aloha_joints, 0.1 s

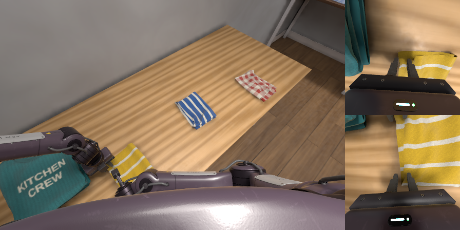R joints 22 4 -87 87 -32 -64 85, 223 176 850, 15 26 -95, 60 -79 -12, 24. L joints 73 55 -124 103 -42 -19 -12, 348 272 848, 2 -2 -100, 60 -80 3, 24. Torso joints 896. Base. Head -6 57. Camera 124 -4 1593, 54 -5 -84, -10 -100 0
[1.265, 0.968, -2.164, 1.790, -0.730, -0.329, -0.209, 0.22, 0.384, 0.068, -1.517, 1.511, -0.562, -1.119, 1.479, 0.22, 0.896, 0.000, 0.000, 0.000, -0.099, 0.999]

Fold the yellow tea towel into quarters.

[1.312, 1.007, -2.159, 1.845, -0.804, -0.329, -0.187, 0.22, 0.364, 0.060, -1.463, 1.557, -0.651, -1.149, 1.519, 0.22, 0.896, 0.000, 0.000, 0.000, -0.098, 0.998]
